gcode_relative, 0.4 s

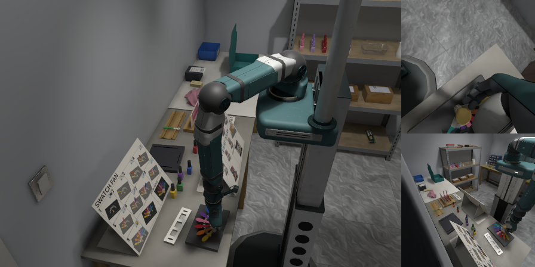R 267 238 89, 8 -60 -80, -11 79 -60, 46, tips 15 16 124, 24 78 125, 6 78 126. Base. Camera 105 1110 1193, 20 -77 -60, -97 -23 -3

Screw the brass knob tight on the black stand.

G91 G1 X-1.3 Y-1.1 Z0.0 A0.0 B-0.1 C46.7 S46.3
